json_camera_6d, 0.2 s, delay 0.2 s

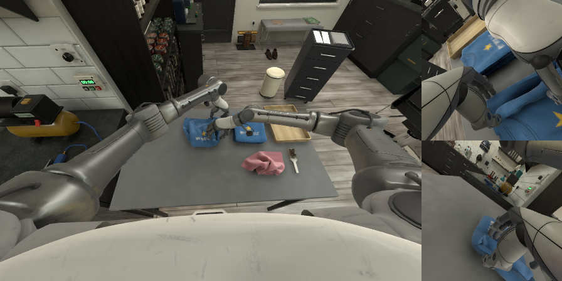R 27 -18 767, -29 53 80, -96 -15 -25, 43, tips 14 21 134, 25 80 135, 7 81 135, -12 81 131. L 39 -130 839, -25 53 81, -97 -13 -22, 43, tips 14 -21 134, 24 -80 135, 6 -80 135, -11 -81 132. Base. Camera 681, 0 -54 -84
{"right": {"position": [0.027, -0.018, 0.767], "rotation": [0.016, 0.836, -0.549, -0.957, -0.147, -0.251], "gripper": 0.043, "thumb": [0.014, 0.021, 0.134], "index": [0.025, 0.080, 0.135], "middle": [0.007, 0.081, 0.135], "ring": [-0.012, 0.081, 0.131]}, "left": {"position": [0.039, -0.130, 0.839], "rotation": [0.013, 0.840, -0.543, -0.967, -0.128, -0.221], "gripper": 0.043, "thumb": [0.014, -0.021, 0.134], "index": [0.024, -0.080, 0.135], "middle": [0.006, -0.080, 0.135], "ring": [-0.011, -0.081, 0.132]}, "base": [0.000, 0.000, 0.000]}

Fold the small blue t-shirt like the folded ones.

{"right": {"position": [0.043, -0.020, 0.765], "rotation": [0.016, 0.838, -0.545, -0.984, -0.084, -0.156], "gripper": 0.043, "thumb": [0.013, 0.021, 0.134], "index": [0.025, 0.080, 0.135], "middle": [0.007, 0.081, 0.135], "ring": [-0.012, 0.081, 0.131]}, "left": {"position": [0.057, -0.131, 0.838], "rotation": [0.020, 0.841, -0.541, -0.990, -0.058, -0.128], "gripper": 0.043, "thumb": [0.014, -0.021, 0.134], "index": [0.024, -0.080, 0.135], "middle": [0.007, -0.080, 0.136], "ring": [-0.011, -0.081, 0.132]}, "base": [0.000, 0.000, 0.000]}
